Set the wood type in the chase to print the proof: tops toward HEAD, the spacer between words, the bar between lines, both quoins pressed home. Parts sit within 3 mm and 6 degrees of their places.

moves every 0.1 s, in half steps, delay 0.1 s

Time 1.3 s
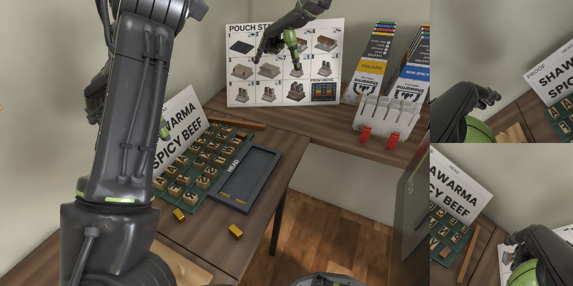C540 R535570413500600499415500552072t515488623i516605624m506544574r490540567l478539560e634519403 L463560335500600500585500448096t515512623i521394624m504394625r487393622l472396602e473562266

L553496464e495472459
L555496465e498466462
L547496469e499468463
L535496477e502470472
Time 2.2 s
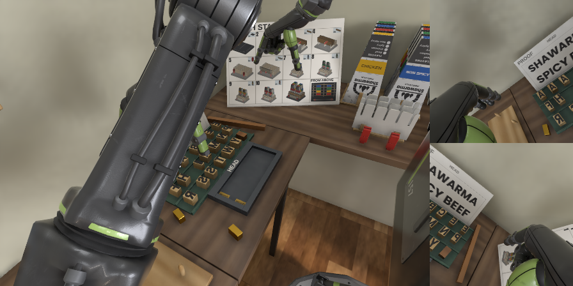C540 R535570413500600499415500552072t515488623i516605624m506544574r490540567l478539560e634520403 L478560325500600500585500448096t515512623i521394624m504394625r487393622l472396602e473552252

hold
hold
L502496496
hold
L502496496
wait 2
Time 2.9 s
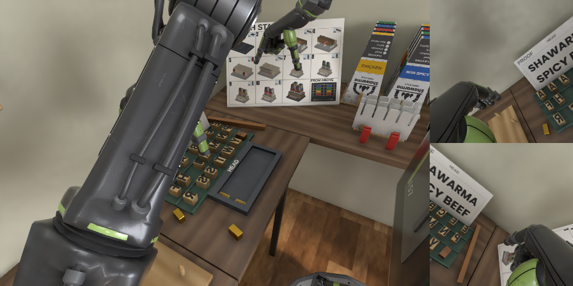C540 R535570413500600499415500552072t515488623i516605624m506544574r490540567l478539560e634520403 L478560325500600500585500448096t515512623i521394624m504394625r487393622l472396602e473552252

B500502500
B497511500
B492525500
B488537500
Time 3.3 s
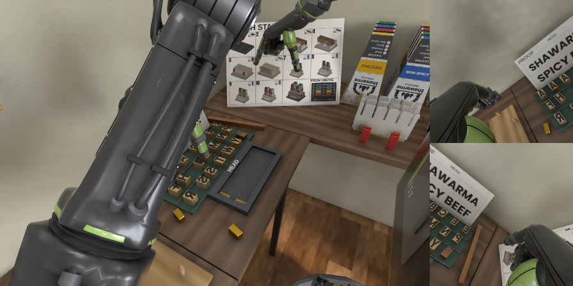C540 R535570412500600498415501552072t515488623i516605624m506544574r490540567l478539560e633520401 L477560324500600499585500448096t515512623i521394624m504394625r487393622l472396602e472552250

B488540500
B490534500
B494519500
hold
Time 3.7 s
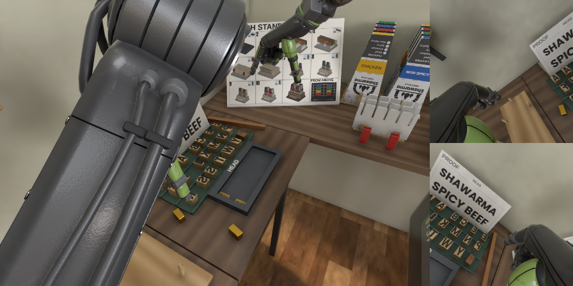C540 R530569392500600500414500552072t515488623i516605624m506544574r490540567l478539560e629519385 L472560304500600501585500448096t515512623i521394624m504394625r487393622l472396602e468552234

hold
hold
hold
hold
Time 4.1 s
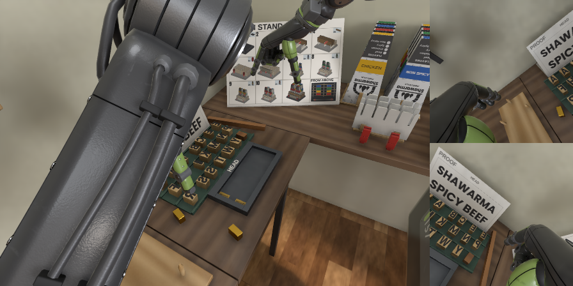C540 R531570396500600499415501552072t515488623i516605624m506544574r490540567l478539560e629520384 L473560308500600500585500448096t515512623i521394624m504394625r487393622l472396602e468552234

hold
hold
hold
hold
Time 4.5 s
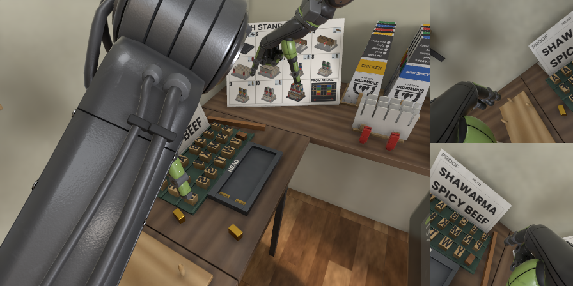C540 R530570394500600499415500552072t515488623i516605624m506544574r490540567l478539560e629520384 L473560306500600500585500448096t515512623i521394624m504394625r487393622l472396602e468552233

hold
R500492497 L500494497
R500478497e500482500 L500480497e500482500
R500462497e500464500 L502464496e500464500
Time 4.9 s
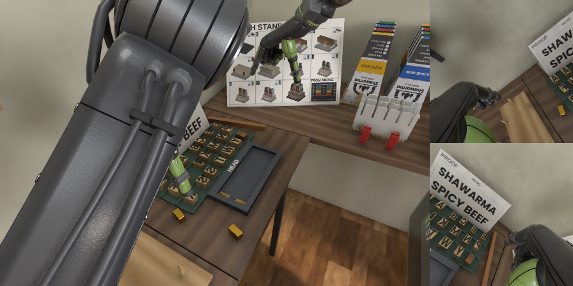C540 R530568394500600499415501552072t515488623i516605624m506544574r490540567l478539560e629518384 L473558306500600500585500448096t515512623i521394624m504394625r487393622l472396602e468551234

R500450497e500454500 L502450496e500454500
R502446496e500454497 L500446497e501452501
R500450497e500456497 L500450497e501454501
R500458497e500460500 L500458497e500460500
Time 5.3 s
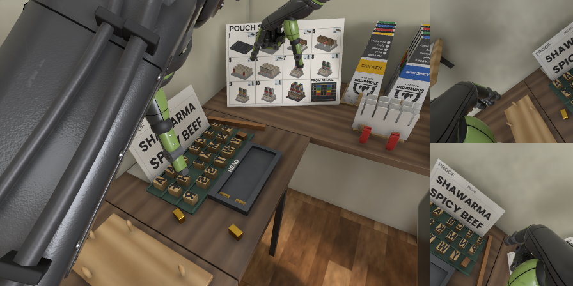C540 R530558394500600499415500552072t515488623i516605624m506544574r490540567l478539560e629511384 L473548306500600500585500448096t515512623i521394624m504394625r487393622l472396602e468543234

R500460497e500460500 L500460497e500462500
R502466496e501464501 L500468497e499466499
R503480497e501474504 L503482497e497478497
Re500490503
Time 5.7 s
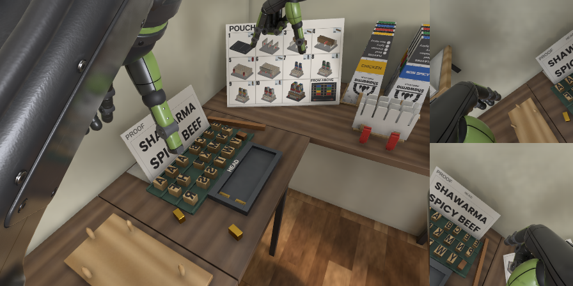C540 R530551394500600499415500552072t515488623i516605624m506544574r490540567l478539560e629502384 L473541306500600500585500448096t515512623i521394624m504394625r487393622l472396602e468534234

hold
hold
L500496497
R500496497
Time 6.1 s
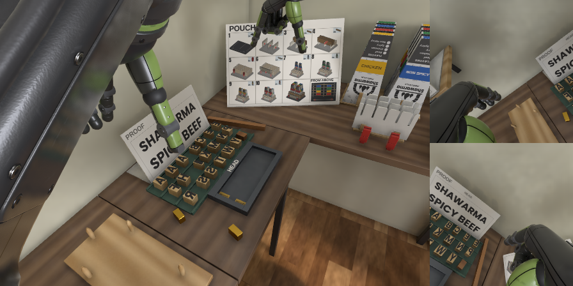C540 R531551394500600499415500552072t515488623i516605624m506544574r490540567l478539560e629501384 L473541306500600500585500448096t515512623i521394624m504394625r487393622l472396602e468533233

R501498499
R505500506499502501500
R513502515497506503500
R521506524498510504500
R528512531497512505500
